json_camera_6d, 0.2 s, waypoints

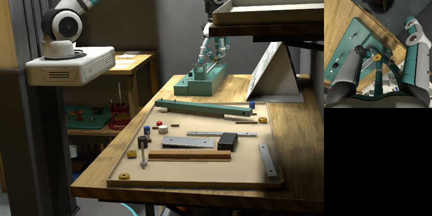R 229 -216 1908, 7 96 29, 87 9 -48, 17, tips 0 -16 145, 89 -29 145, 9 12 145, -7 16 146, -89 -29 145. Base. Camera 438, -6 -96 -29
{"arm": {"position": [0.229, -0.216, 1.908], "rotation": [0.485, -0.283, 0.827, 0.872, 0.085, -0.482], "gripper": 0.017, "thumb": [0.000, -0.016, 0.145], "index": [0.089, -0.029, 0.145], "middle": [0.009, 0.012, 0.145], "ring": [-0.007, 0.016, 0.146], "little": [-0.089, -0.029, 0.145]}, "base": [0.000, 0.000, 0.000]}

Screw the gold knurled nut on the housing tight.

{"arm": {"position": [0.228, -0.215, 1.906], "rotation": [0.487, -0.275, 0.829, 0.871, 0.087, -0.483], "gripper": 0.019, "thumb": [0.000, -0.017, 0.145], "index": [0.090, -0.029, 0.145], "middle": [0.009, 0.013, 0.145], "ring": [-0.007, 0.017, 0.146], "little": [-0.090, -0.029, 0.145]}, "base": [0.000, 0.000, 0.000]}
